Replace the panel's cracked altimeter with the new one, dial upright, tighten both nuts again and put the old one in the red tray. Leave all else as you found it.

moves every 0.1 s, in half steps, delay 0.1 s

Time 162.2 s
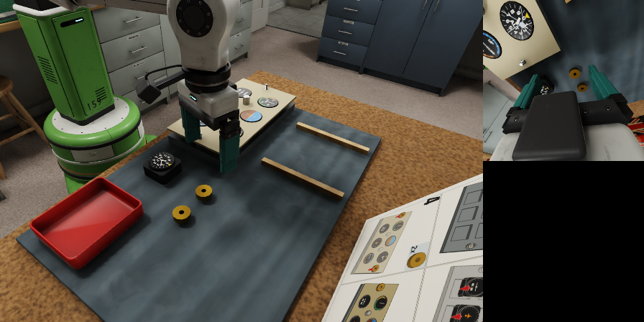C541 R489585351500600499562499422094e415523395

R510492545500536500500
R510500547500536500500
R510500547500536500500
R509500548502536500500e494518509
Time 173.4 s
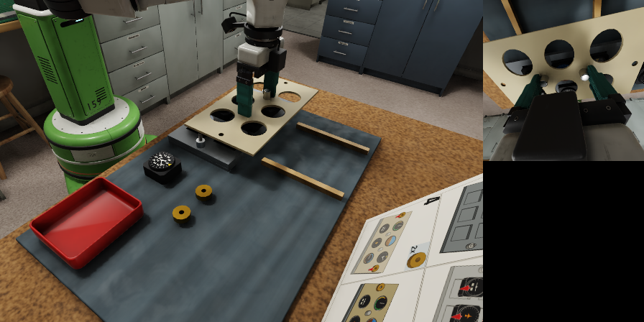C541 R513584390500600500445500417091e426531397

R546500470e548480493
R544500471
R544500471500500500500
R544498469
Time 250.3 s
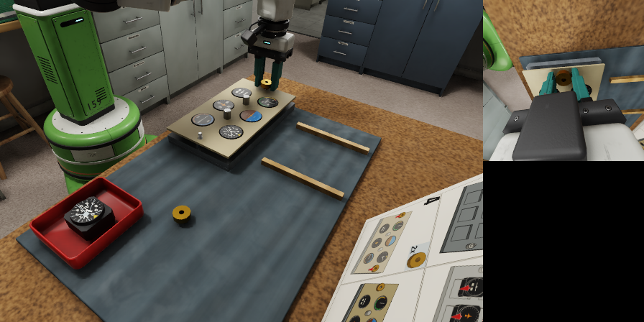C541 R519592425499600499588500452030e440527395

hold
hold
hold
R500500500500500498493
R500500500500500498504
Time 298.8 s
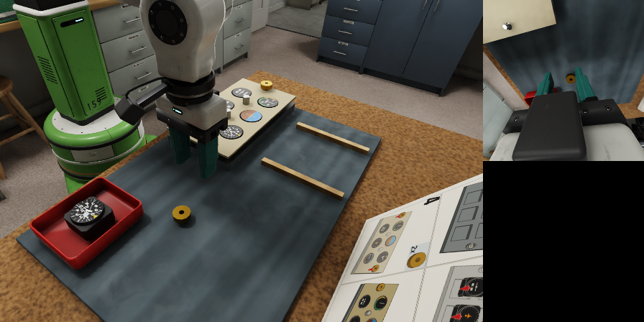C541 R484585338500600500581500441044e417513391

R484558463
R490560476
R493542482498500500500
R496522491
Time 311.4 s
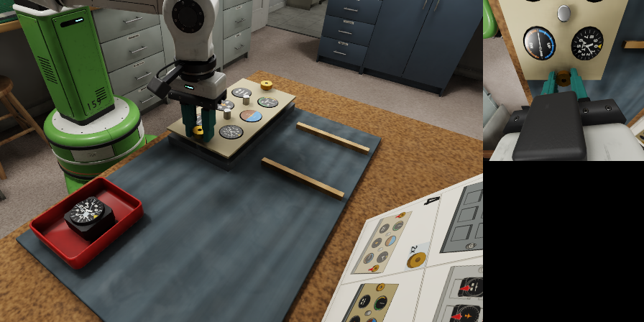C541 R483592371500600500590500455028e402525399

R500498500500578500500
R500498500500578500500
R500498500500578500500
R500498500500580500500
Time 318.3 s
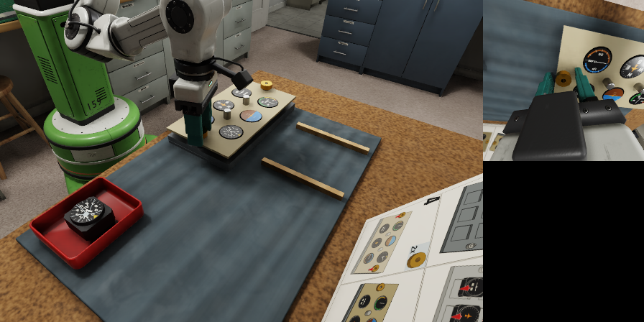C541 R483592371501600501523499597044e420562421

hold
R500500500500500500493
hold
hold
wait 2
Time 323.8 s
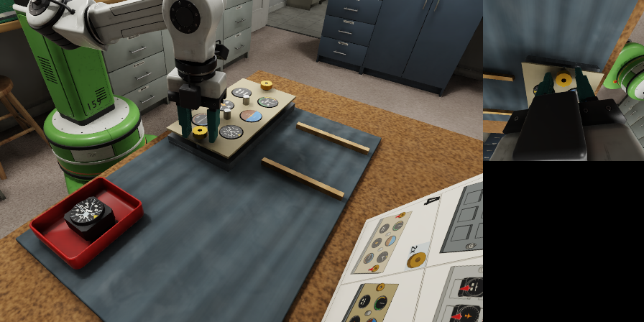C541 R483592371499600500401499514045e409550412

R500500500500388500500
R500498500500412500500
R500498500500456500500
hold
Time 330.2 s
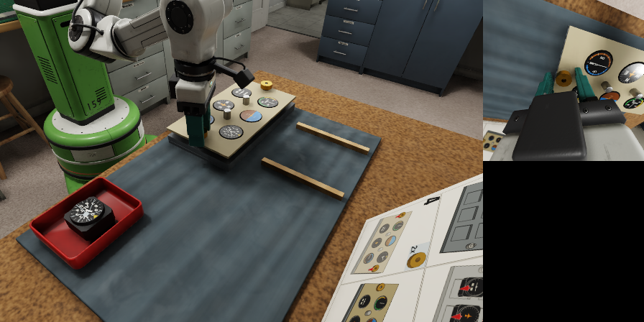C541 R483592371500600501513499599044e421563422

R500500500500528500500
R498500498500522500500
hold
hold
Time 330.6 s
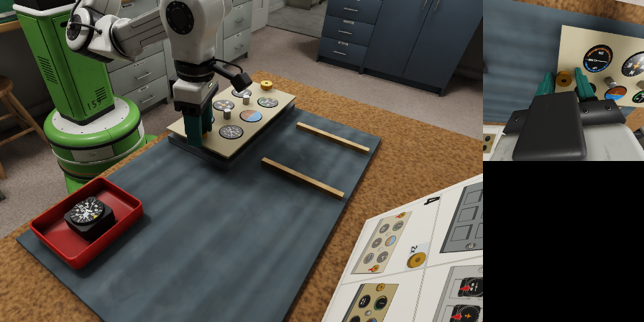C541 R483592371500600501527499596044e420562421

R500500500
hold
R500500500500500500493
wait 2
R500498500500500500493
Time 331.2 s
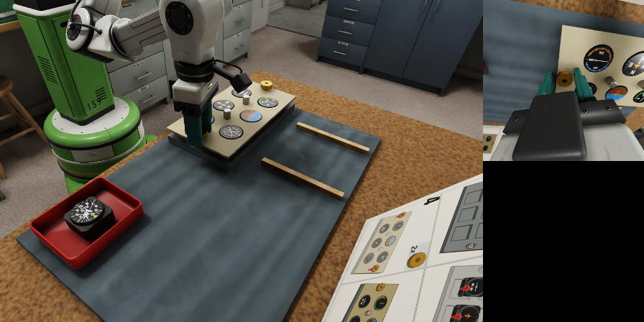C541 R483592371500600501527499596037e420562421

R500498500500500500493
R500500500500500500493
R500500500498500500493
hold
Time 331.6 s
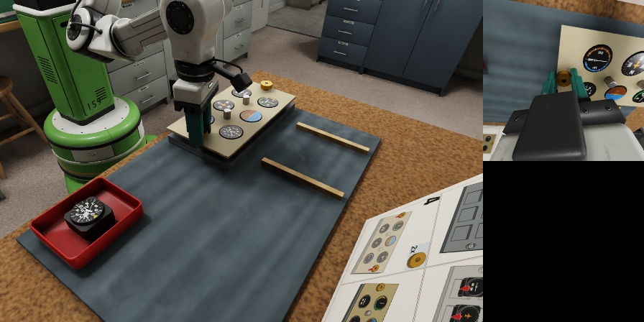C541 R483592371500600501527499596029e421562421

hold
R498500498500500500493
R498500498500500500504
R500500500
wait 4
R498500498500502498500
R498502498
hold
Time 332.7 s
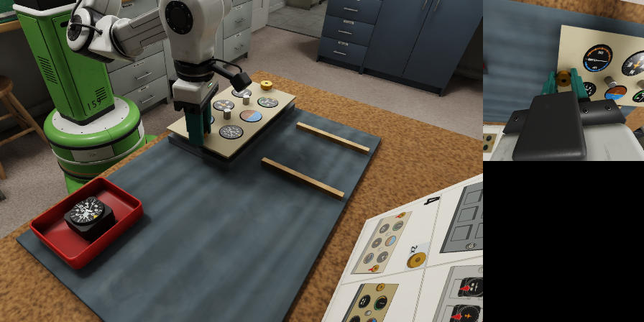C541 R483592371501600500527499596029e420562422

hold
R498502498500502500500
R499504496
hold
hold
R500500500500500500500
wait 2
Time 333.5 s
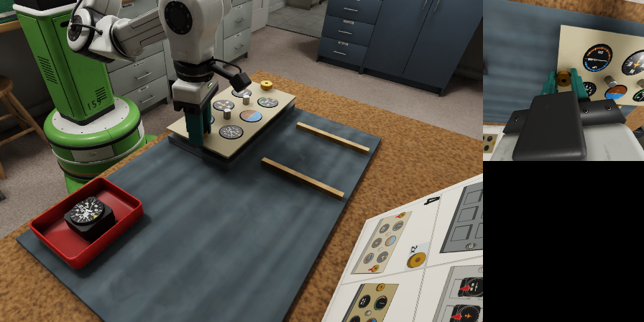C541 R483592371501600501528499596029e421563422

hold
hold
R500500500500500500515
hold
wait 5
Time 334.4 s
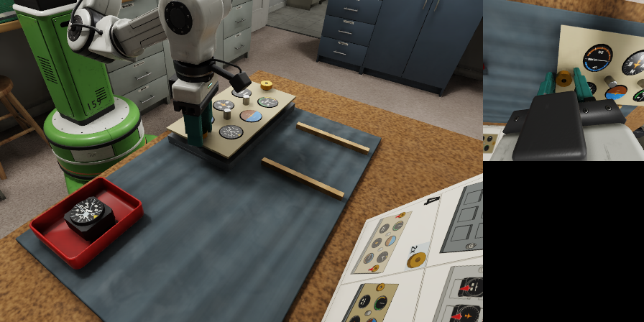C541 R483592371501600501528499596044e421563422

hold
hold
R500498500500480500500
R500498500500440500500
R498500500500408500500
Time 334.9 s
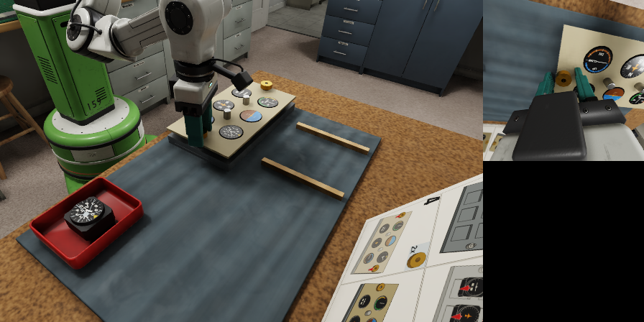C541 R483592371501600501516499599044e420562422

R498500502500396500500
R498498502500394500500
R498498500500394500500
R498500498500394500500
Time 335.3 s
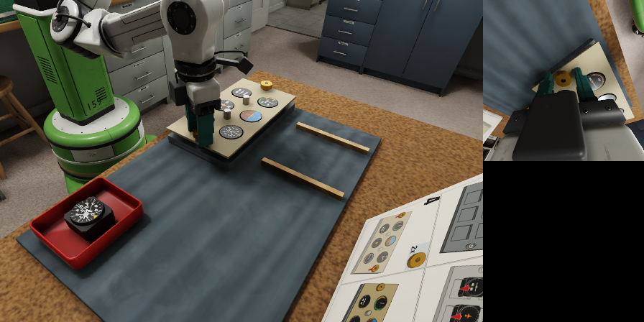C541 R483592371500600501443499582044e416558418

R500500500500396500500
R500498500500426500500
R500498500502468500500
hold
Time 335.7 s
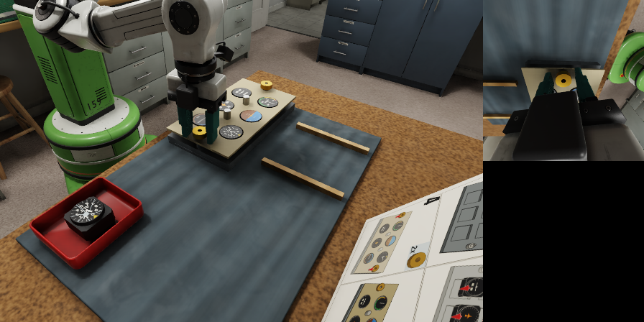C541 R483592371499600501406499534044e411553414

R502500500500500498500
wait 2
R498498500500500500493
hold
R500498500
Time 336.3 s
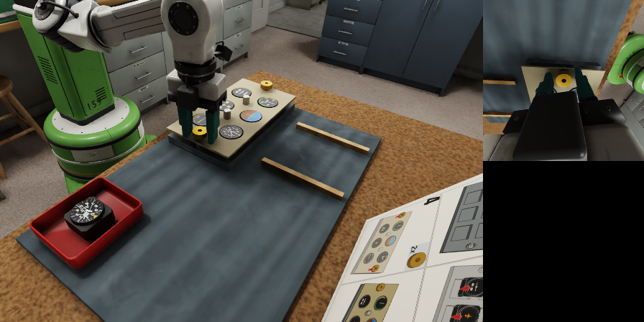C541 R483592371500600502406499533044e411553413

hold
R500500500
R500500500500500500493
hold
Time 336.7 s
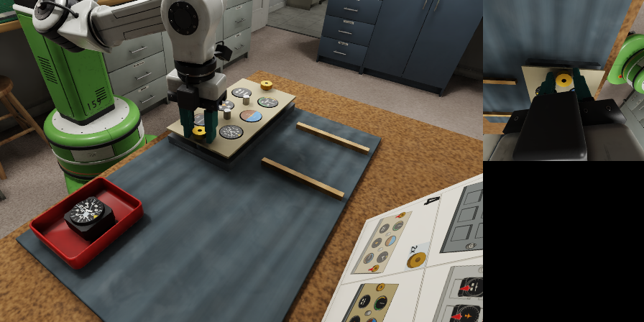C541 R483592371500600501406499533033e411553413

R500500500500500500493
hold
hold
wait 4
R500500500500510500500
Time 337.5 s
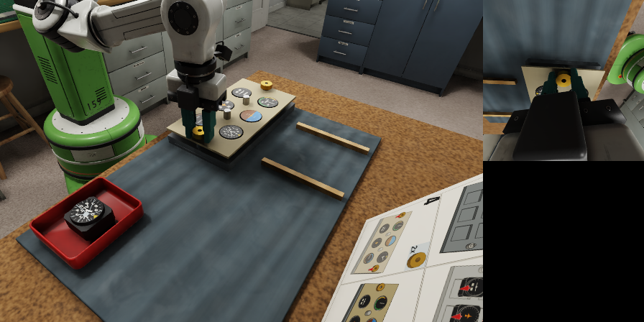C541 R483592371500600502406499533029e411553413

R500500500500536500500
R500500500500558500500
R500500500500568500500
R500500500500570500500
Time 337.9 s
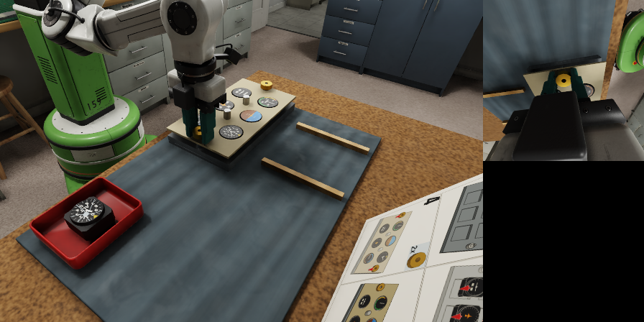C541 R483592371500600502419499559029e413555416

R500500502500570500500
R500500502500570500500
R500498502500570500500
R500498500500570500500
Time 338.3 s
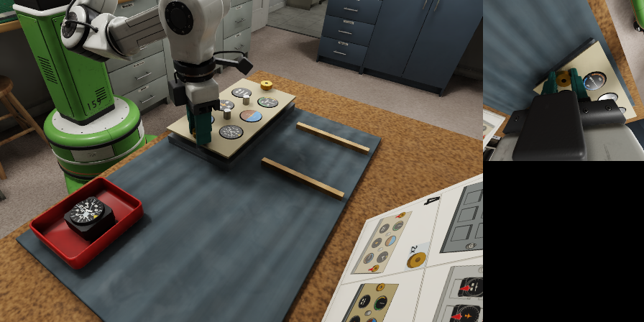C541 R483592371501600501460499592029e419561420

R500498500502570500500
R500498500500570500500
R498498500500550500500
hold
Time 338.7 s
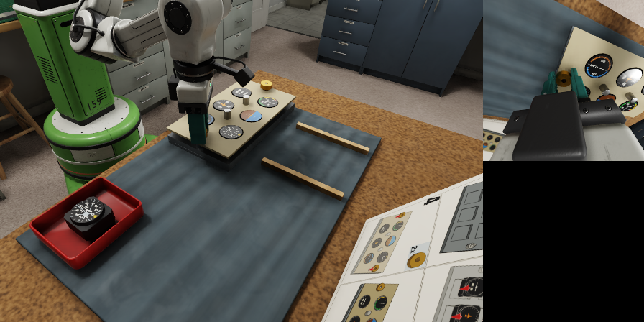C541 R483592371501600501510499600029e421563423

R500498500500504500500
hold
R500500500500500500515
hold
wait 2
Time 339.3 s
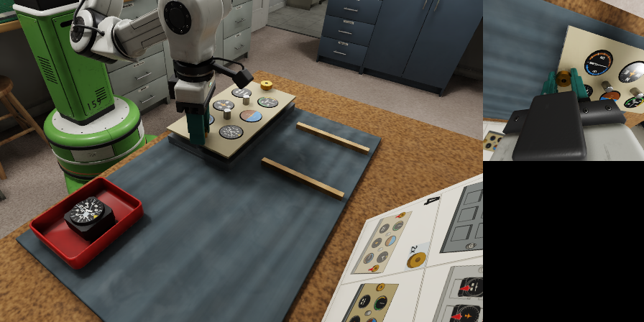C541 R483592371501600501514499599029e421563423

hold
hold
hold
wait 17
R500498500500516500500e487492492
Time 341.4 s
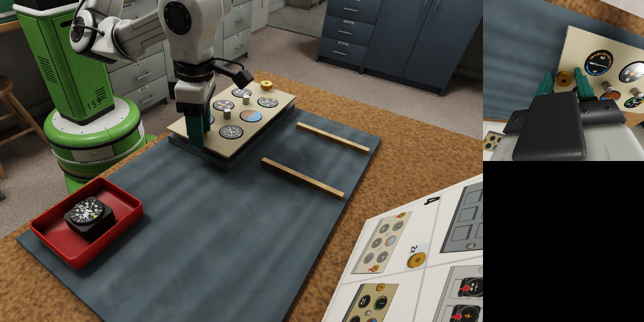C541 R483592371501600501514499599044e421563423

R500500500500528500500
R498500500500522500500
hold
R500500500
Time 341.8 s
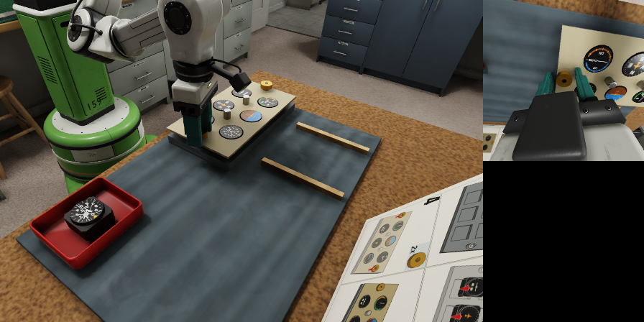C541 R483592371501600500527499596044e421563422

hold
hold
R500500500500500500493
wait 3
R500498500
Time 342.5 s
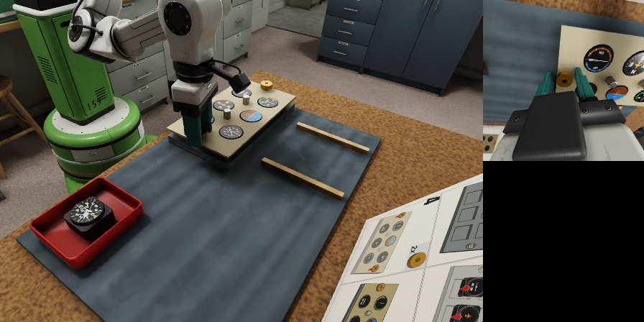C541 R483593371501600500528499596041e421563422

R500498500500500500493
hold
R500500500500500500493
hold
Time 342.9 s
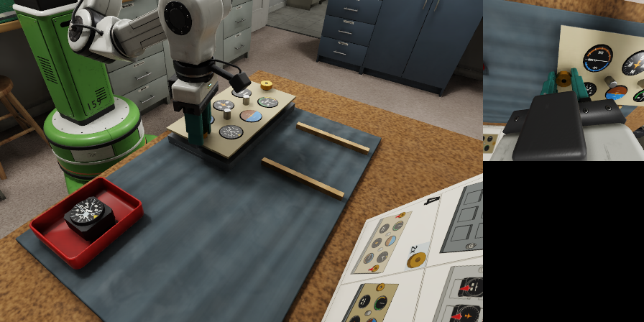C541 R483592371501600501528499596030e421563422

R500500500500500500493
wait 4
R500500498
R498502498498502498500
hold
hold
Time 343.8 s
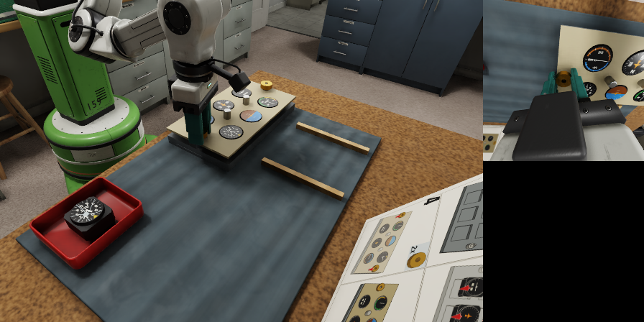C541 R483592371502600500528499596029e421563422

R500500500500500500490
hold
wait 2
R500500500500500500515
R500500500500500500511
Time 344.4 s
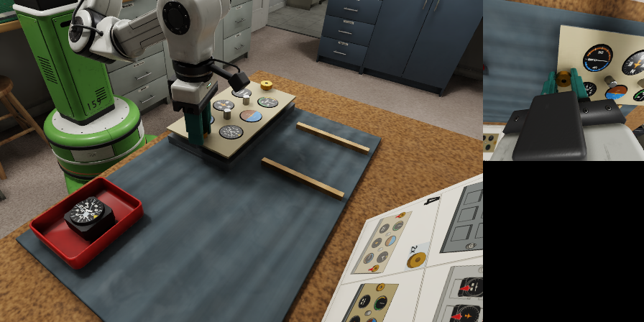C541 R483592371502600500528499596029e421563423

hold
hold
hold
hold
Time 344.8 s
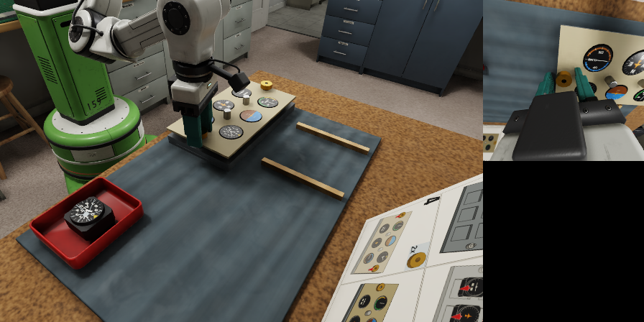C541 R483593371502600500528499596042e421563423

hold
hold
R498496500499494504500e492488488
R498494500499484506500e487482481
R498496500499474504500
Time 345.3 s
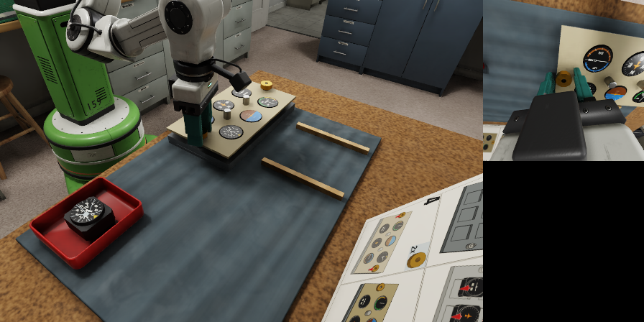C541 R483592371501600500525500597040e420563422

R500500500500464500500
R500500500500446500500e481484484
R500498500500430500500e472472477
R500498500500422500500e455446459
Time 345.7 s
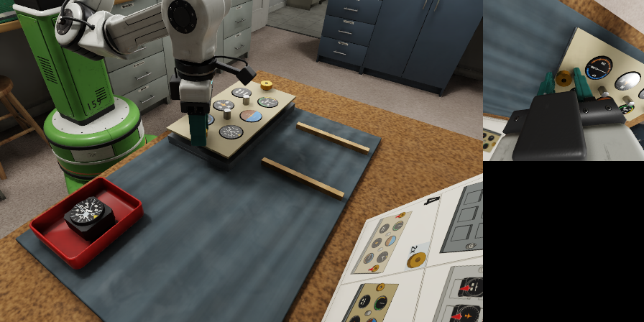C541 R483592371500600499492500600040e417559419

R500498500500420500500e441418443
R498500500502420500500e449418446
R498500502502420500500
R500498502502420498500e482462478
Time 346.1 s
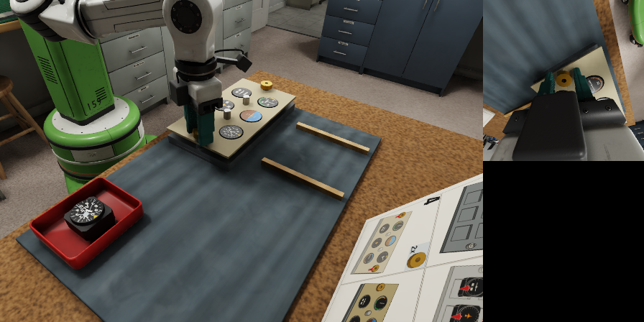C541 R483592371499600500437500578040e407545409

R500498500500420498500
R500498498500420500500
R500500500500420500500e491466484
R500498500500420500500
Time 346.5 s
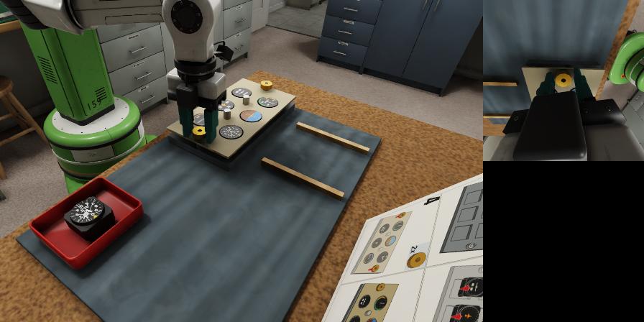C541 R483592371500600500404500529040e404538405

R500498500500420500500
R502500500500420500500e494470487
R500498500500420500500
R500498502502420500500
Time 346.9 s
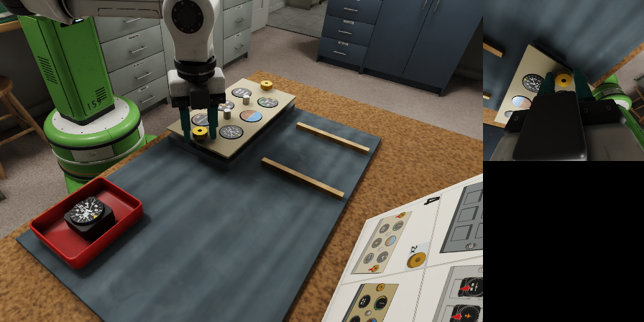C541 R483592371500600499405500470040e402531402

R500500500502420500500e497486493
R500500500500420500500
R500500500500420500500
R500498500500420500500
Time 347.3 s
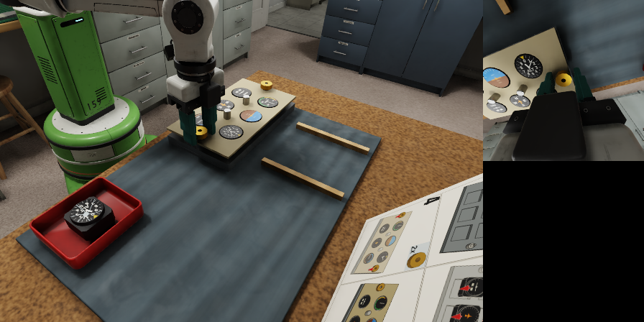C541 R482592371500600500438500421040e402527400

R500498500500420500500e498468489
R500498502500420500500
R500500500500420500500
R500500500500420500500
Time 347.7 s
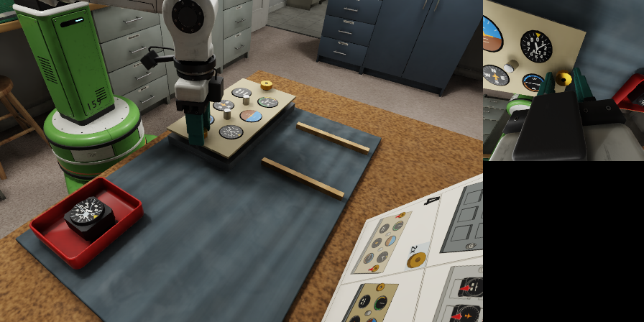C541 R482592371500600500493500400040e402521398

R500498500500420500500e502472490
R500500502500420500500
R500500500500420498500
R500498500500420500500
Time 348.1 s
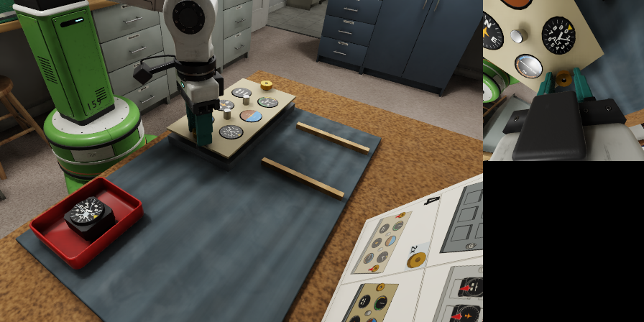C541 R482592371500600500550500414040e402516396

R498498500500424500500e506472491
R500500500500438500500
R498498500500456500500
R500498500500476500500
